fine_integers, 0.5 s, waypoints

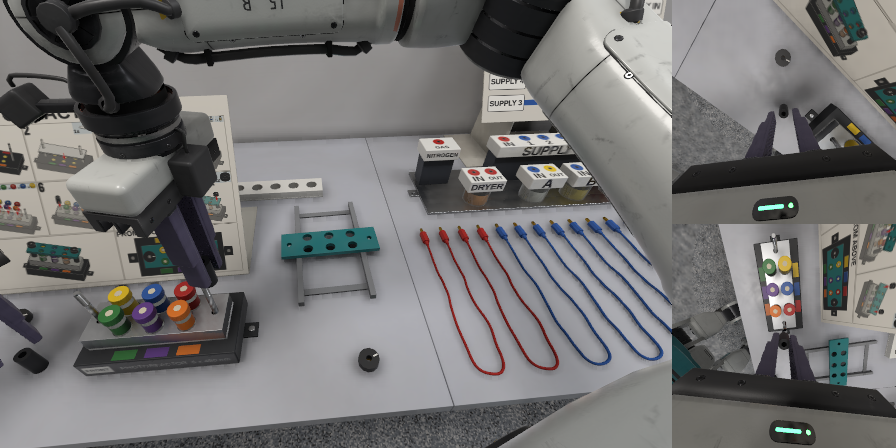R 428 7 158, 0 0 -100, 82 -57 0, 19. L 494 265 62, 0 0 -100, 50 -87 0, 32. Base. Head -25 43. Camera 145 -35 448, 67 -31 -68, -42 -91 0
42761,738,15809,27849,14499,45,1865,49385,26520,6206,30321,8100,-28,3159,0,0,0,-4352,7432

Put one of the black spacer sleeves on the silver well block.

43484,1700,15249,27855,14485,45,44,49253,26592,2889,30298,8186,109,3159,0,4,0,-4350,7432
